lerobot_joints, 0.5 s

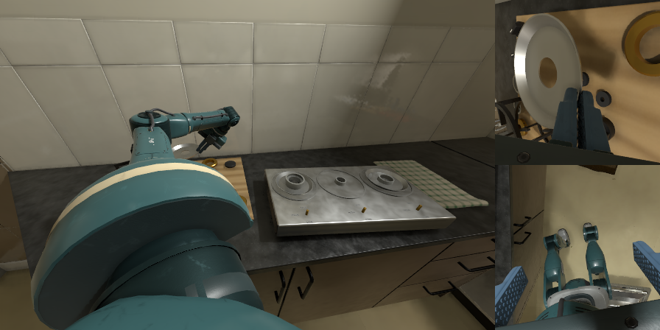R joints 140 21 -97 71 -48 115 -124, 403 -107 479, 0 0 -100, 0 -100 0, 110. L joints 58 92 -67 72 58 -108 33, 211 741 137, -57 38 -72, 61 -40 -69, 4. Torso joints 409. Base. Head 60 34. Camera 73 77 495, 41 72 -56, 87 -50 0
{"right_j1.pos": 140.2, "right_j2.pos": 20.9, "right_j3.pos": -97.4, "right_j4.pos": 70.7, "right_j5.pos": -47.5, "right_j6.pos": 114.6, "right_j7.pos": -123.7, "right_grip.pos": 100, "left_j1.pos": 58.3, "left_j2.pos": 92.4, "left_j3.pos": -67.0, "left_j4.pos": 72.0, "left_j5.pos": 58.1, "left_j6.pos": -107.6, "left_j7.pos": 33.1, "left_grip.pos": 3, "t1.pos": 408.7, "forward.pos": 0.0, "left.pos": 0.0, "turn_left.pos": 0.0, "pan.pos": 60.2, "tilt.pos": 34.3}

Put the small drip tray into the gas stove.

{"right_j1.pos": 140.2, "right_j2.pos": 21.0, "right_j3.pos": -97.4, "right_j4.pos": 70.8, "right_j5.pos": -47.5, "right_j6.pos": 114.5, "right_j7.pos": -123.7, "right_grip.pos": 100, "left_j1.pos": 71.1, "left_j2.pos": 86.3, "left_j3.pos": -73.3, "left_j4.pos": 79.6, "left_j5.pos": 54.9, "left_j6.pos": -115.6, "left_j7.pos": 34.8, "left_grip.pos": 0, "t1.pos": 408.9, "forward.pos": 0.0, "left.pos": -0.1, "turn_left.pos": 0.0, "pan.pos": 60.2, "tilt.pos": 34.3}
